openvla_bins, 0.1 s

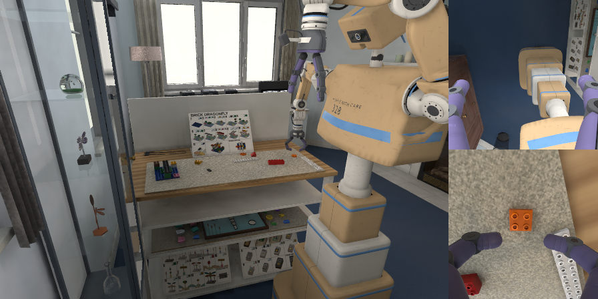R 459 11 1641, 0 93 36, 99 5 -14, 44, tips 0 -31 130, 0 30 131. L 213 -153 673, -4 94 34, -24 -34 91, 126, tips 0 75 146, 0 -74 147. Base. Camera 641, -1 -94 -35

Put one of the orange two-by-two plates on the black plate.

128 133 131 128 128 128 89 128 128 128 128 128 128 128 128 128 128 128 128 255 128 128 128 128 128 128 128 128 128
